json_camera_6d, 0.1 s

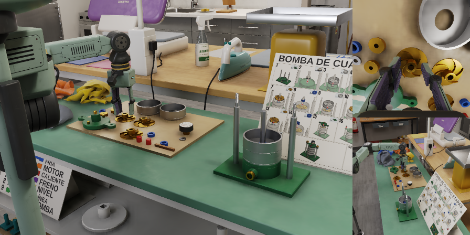R -187 -29 1359, 4 93 36, 94 8 -33, 42. Base. Camera 495, -4 -93 -36
{"arm": {"position": [-0.187, -0.029, 1.359], "rotation": [0.334, -0.350, 0.875, 0.942, 0.082, -0.326], "gripper": 0.042}, "base": [0.000, 0.000, 0.000]}

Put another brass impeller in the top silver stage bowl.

{"arm": {"position": [-0.186, -0.023, 1.360], "rotation": [0.334, -0.351, 0.875, 0.942, 0.082, -0.326], "gripper": 0.042}, "base": [0.000, 0.000, 0.000]}
